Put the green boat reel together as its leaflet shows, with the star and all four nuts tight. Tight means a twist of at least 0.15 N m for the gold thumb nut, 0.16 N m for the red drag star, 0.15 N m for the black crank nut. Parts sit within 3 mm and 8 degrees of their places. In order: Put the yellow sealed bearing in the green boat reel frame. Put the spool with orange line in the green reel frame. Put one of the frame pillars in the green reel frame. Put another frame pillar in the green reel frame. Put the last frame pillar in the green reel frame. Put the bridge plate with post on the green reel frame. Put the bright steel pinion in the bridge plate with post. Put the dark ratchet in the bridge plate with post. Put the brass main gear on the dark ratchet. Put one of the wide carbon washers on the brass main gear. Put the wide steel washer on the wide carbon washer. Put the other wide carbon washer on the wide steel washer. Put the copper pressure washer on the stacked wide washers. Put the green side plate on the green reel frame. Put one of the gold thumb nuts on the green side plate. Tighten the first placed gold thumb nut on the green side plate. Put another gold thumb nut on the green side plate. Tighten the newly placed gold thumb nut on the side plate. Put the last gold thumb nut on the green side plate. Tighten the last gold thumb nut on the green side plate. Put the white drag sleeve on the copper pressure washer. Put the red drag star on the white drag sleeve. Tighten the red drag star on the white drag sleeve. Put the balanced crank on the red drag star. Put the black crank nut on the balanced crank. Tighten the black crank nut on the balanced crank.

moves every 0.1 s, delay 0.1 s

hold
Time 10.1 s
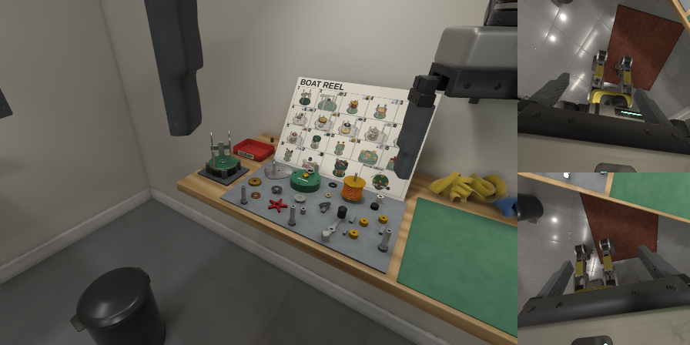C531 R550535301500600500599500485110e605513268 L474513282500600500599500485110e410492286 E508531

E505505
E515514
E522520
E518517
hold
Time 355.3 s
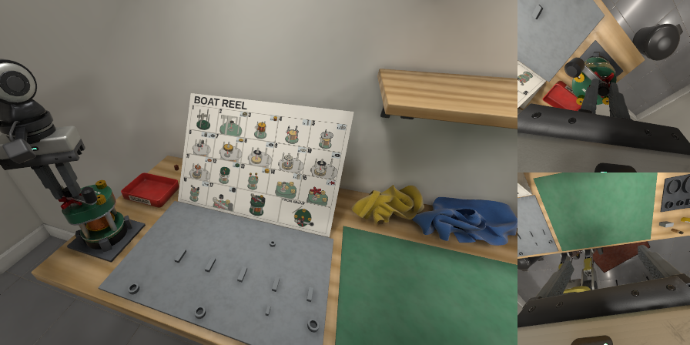C536 R598534287500600500597500477110e622511228 L405583344501600500402501480019e379529276 E513536

L500500500500502500500
hold
L500500500500500500515
L500500500500500500505
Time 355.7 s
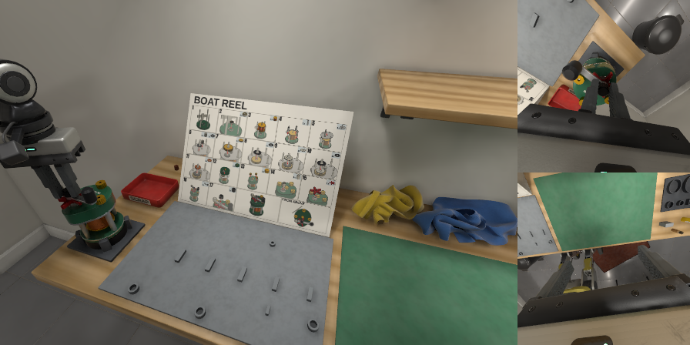C536 R598534287500600500597500477110e622511228 L405583344500600500401500485019e379529276 E513536

hold
hold
L500500500500496500500e501496501
L501500500500475500500e501495501
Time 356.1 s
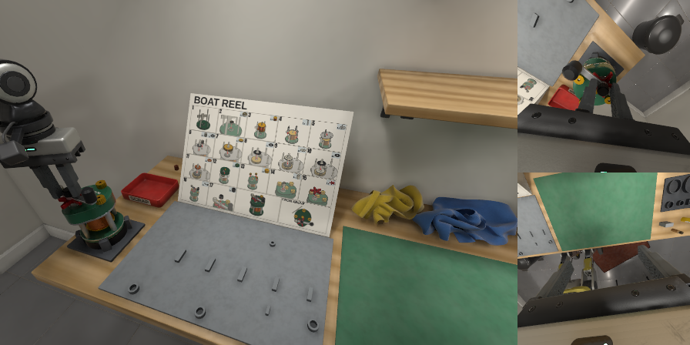C536 R598534287500600500597500477110e622511228 L405583344500600500401500484024e379529276 E513536

L502500501500454500500
L502500501500445500500
L502500502500443500500
L502500502500442500500
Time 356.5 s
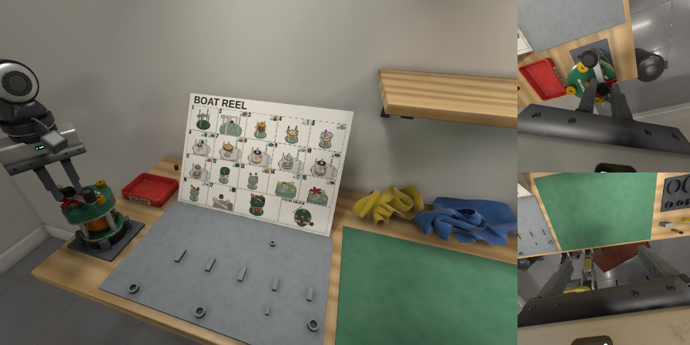C536 R598533287500600500597500477110e622511228 L405583344500600500433500425024e379528276 E513536

L501500503500442500500
L500500503500442500500e502497503
L500499503500442500500
L500499502500442500500
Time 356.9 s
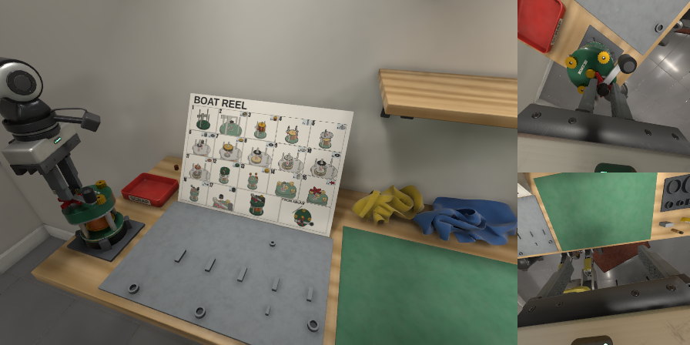C536 R598533287500600500597500477110e622511228 L406583345500600500504500400024e380528278 E513536

L499500502500446500476
L499501501500467500500e501497501
L500500500500489500500
L500500500
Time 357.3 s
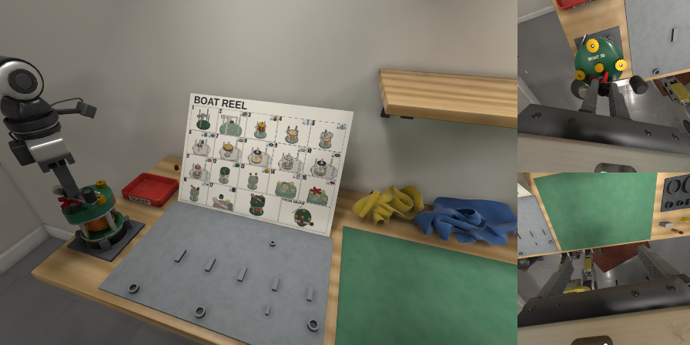C536 R598533287500600500597500477110e622511228 L406582346500600500570500428019e380527278 E513536

L500500500500504500500
L501500499500525500500
L501500498500547500500
L501501497500556500500
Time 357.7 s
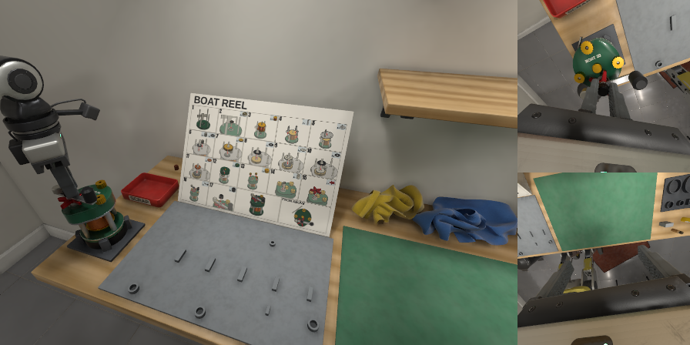C536 R598533287500600500597500477110e622511228 L406582346500600500558500419019e380527278 E513536

L500501497500557500500
L500501497500557500500e499499498
L499501497500557500500
L499501498500558500500
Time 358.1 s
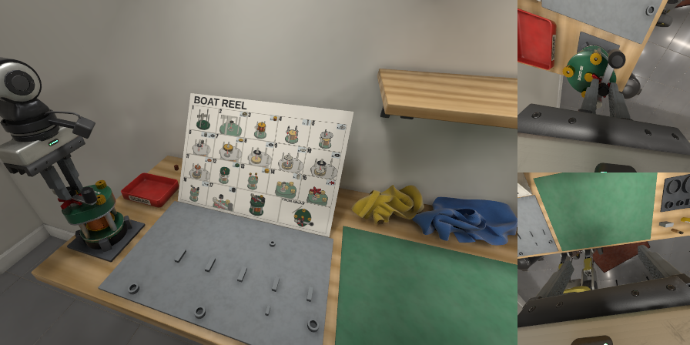C536 R598533287500600500597500477110e622511228 L406582345500600500476500403019e380528277 E513536

L498501498500558500500
L498501499500558500500
L498501499500554500500e500498499
L498500500500533500500
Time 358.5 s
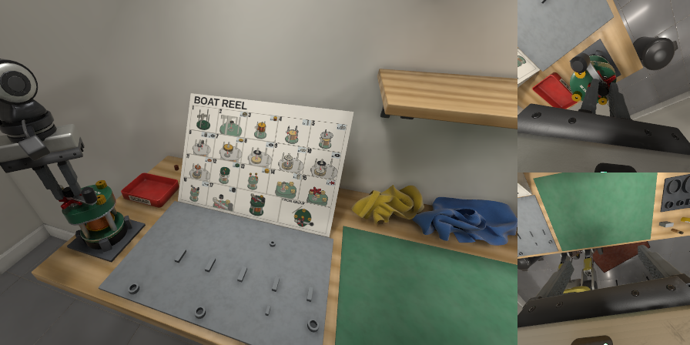C536 R598534287500600500597500477110e622511228 L405583344501600500406501466019e379529276 E513536

L499500500500511501500
hold
L500500500500500500500
hold
L500500500500500500514
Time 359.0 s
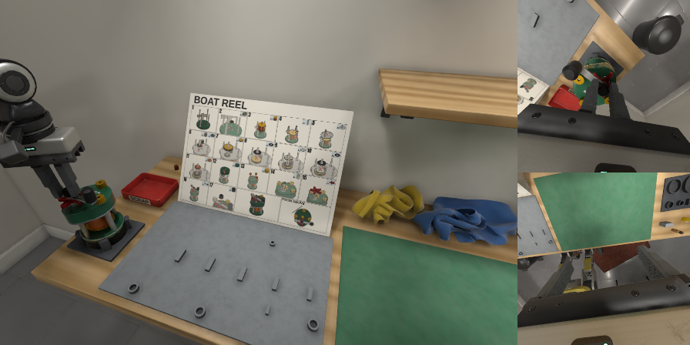C536 R598533287500600500597500477110e622511228 L405582343500600500401500485019e379528276 E513536

L500500500500500500505
L500500500500496500500
L501500501500476500500
L502500501500454500500
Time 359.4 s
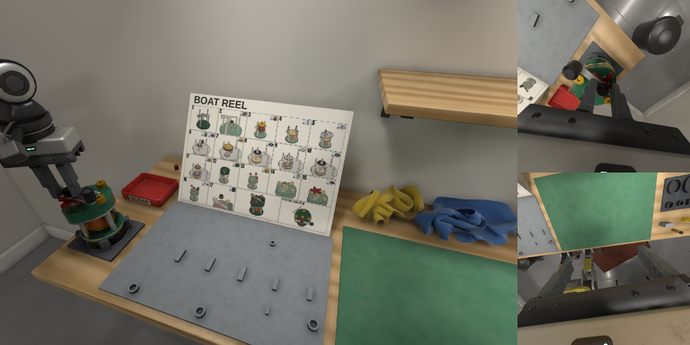C536 R598533287500600500597500477110e622511228 L405582343500600500402500482024e379528276 E513536

L502500501500444500500
L502500502500442500500
L502500502500442500500e502496503
L501500503500443500500
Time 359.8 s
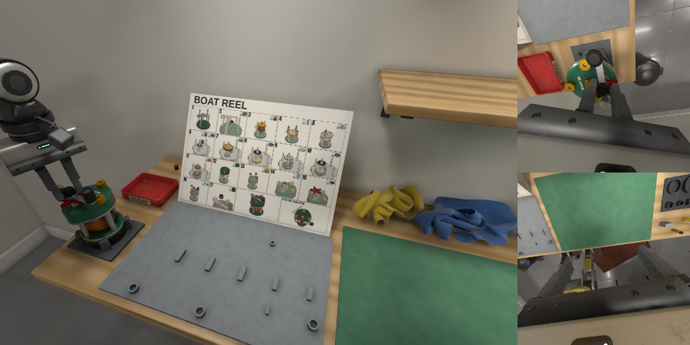C536 R598533287500600500597500477110e622511228 L406582344500600500443500418024e379528277 E513536

L501500503500443500500
L500501502500442500500
L499500502500442500500
L498500502500446500476e501498501
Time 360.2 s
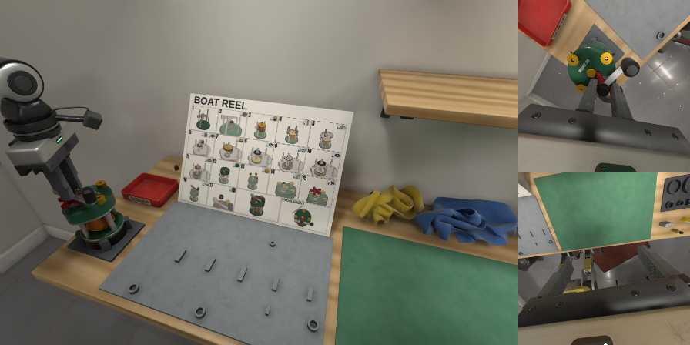C536 R598534287500600500597500477110e622511228 L406583345500600500526500403024e380528278 E513536

L499500502500467500500
L500499501500489500500
hold
L500499500500504500500
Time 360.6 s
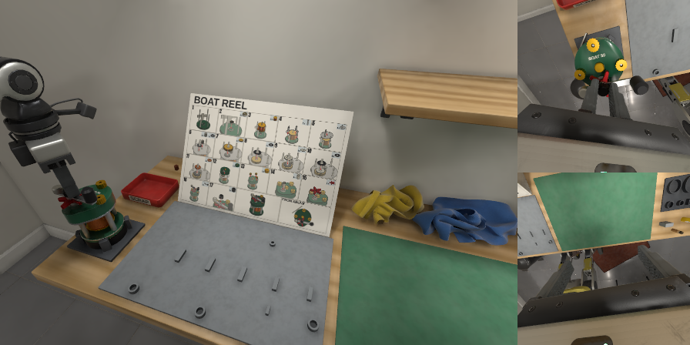C536 R598533287500600500597500477110e622511228 L406583346500600500571500429019e380527278 E513536

L501499499500524500500
L502499499500546500500
L501499498500556500500
L501499498500558500500e499500498
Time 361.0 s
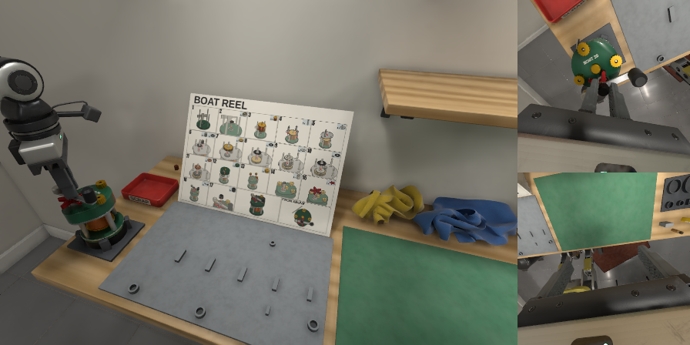C536 R598533287500600500597500477110e622511228 L406583345500600500550500414019e380528278 E513536

L500499497500558500500
L500499497500558500500
L499499498500558500500e499500498
L499499498500557500500
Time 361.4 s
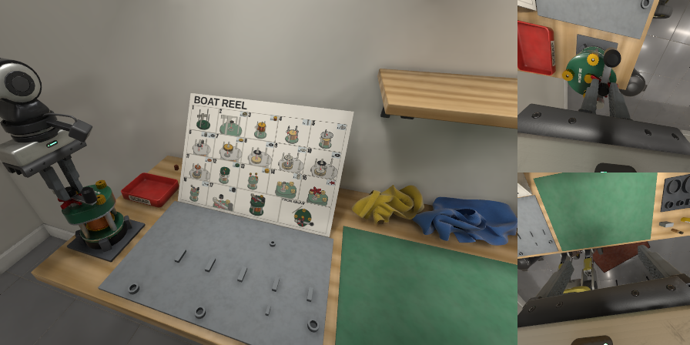C536 R598533287500600500597500477110e622511228 L406583344500600500466500406019e380528277 E513536

L498499498500557500500
L498499499500554500500
L499499499500534500500
hold
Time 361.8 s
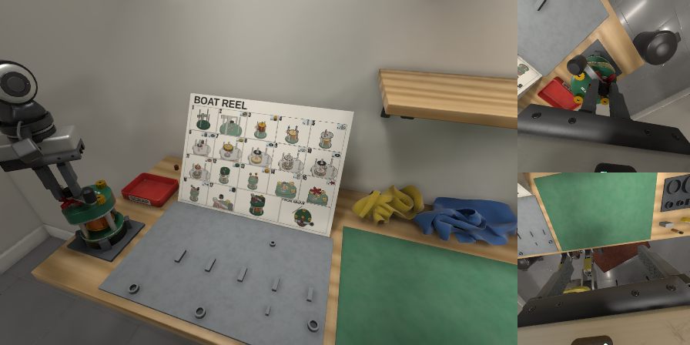C536 R598533287500600500597500477110e623511227 L405583344500600500406500465019e379529276 E513536

hold
hold
L500499500500500500515
L500499500500500500505
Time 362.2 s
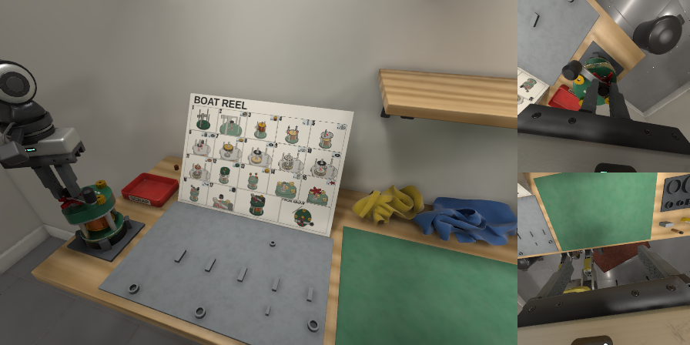C536 R598534287500600500597500477110e623511227 L405583344500600500401501484019e379529276 E513536

hold
hold
L501501500499487500500e501495500
L502501500499464500500
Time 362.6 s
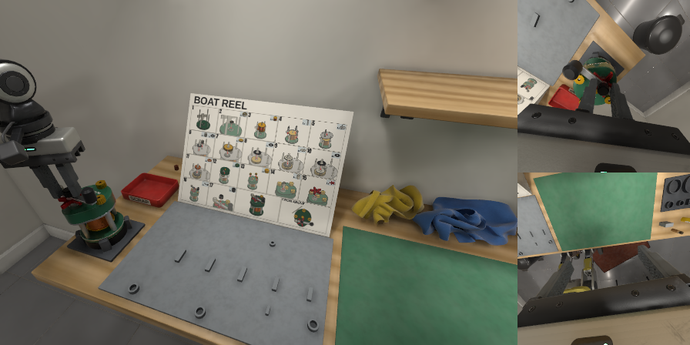C536 R598534287500600500597500477110e622511228 L405583344501600500401501485024e379529276 E513536

L502499501500448500500
L502500501500443501500
L502500502500442500500
L502500503500442500500
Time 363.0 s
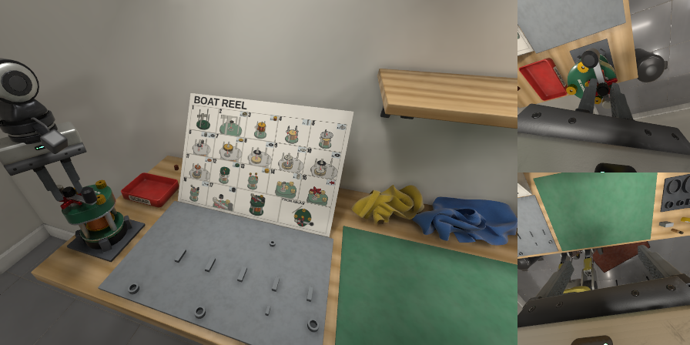C536 R598533287500600500597500477110e622511228 L406583344500600500434500425024e379528277 E513536

L500501503500442500500e502496503
L500500503500442500500
L499500502500443500500
L498501502500443500500
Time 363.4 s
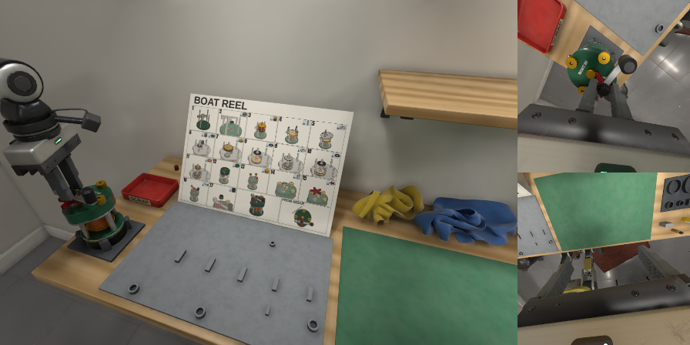C536 R598534287500600500597500477110e622511228 L406583345500600500516500401024e380527278 E513536

L498500502500455500476
L500500500500478500500
hold
L500499500
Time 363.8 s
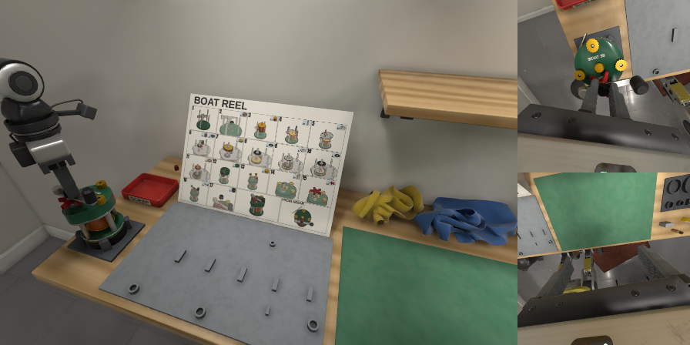C536 R598534287500600500597500477110e622511228 L406583346500600500570500428019e380528278 E513536

L500499500500514500500
L501499499500537500500e500497499
L501499498500552500500
L501499498500557500500
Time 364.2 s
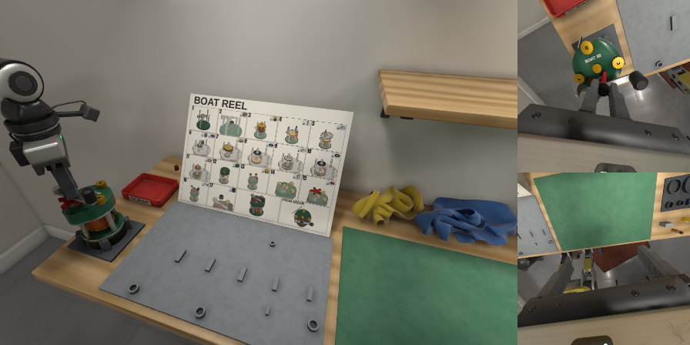C536 R598534287500600500597500477110e622511228 L406583345500600500550500413019e380527278 E513536

L500499497500558500500
L500499497500558500500
L499499498500558500500e499498497
L499499498500558500500
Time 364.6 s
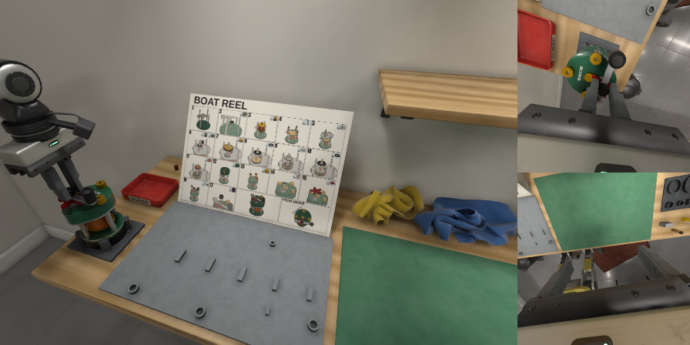C536 R598534287500600500597500477110e622511227 L406583344500600500466500406019e380528277 E513536

L498499498500557500500
L498499499500557500500
L498499499500545500500
L499499500500522501500
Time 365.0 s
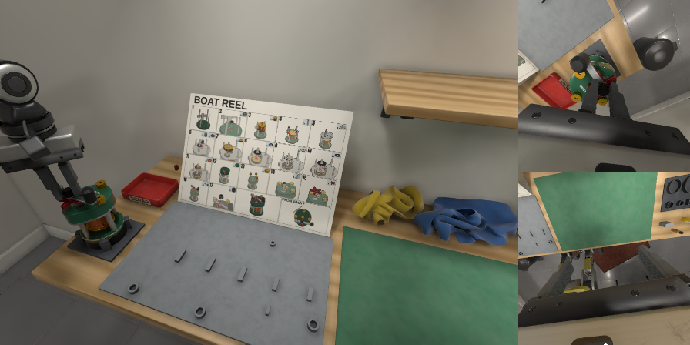C536 R598533287500600500597500477110e622511228 L405583344501600500406500466019e379528276 E513536

hold
L500499500
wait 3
L500498500
hold
hold
L500498500500500500514
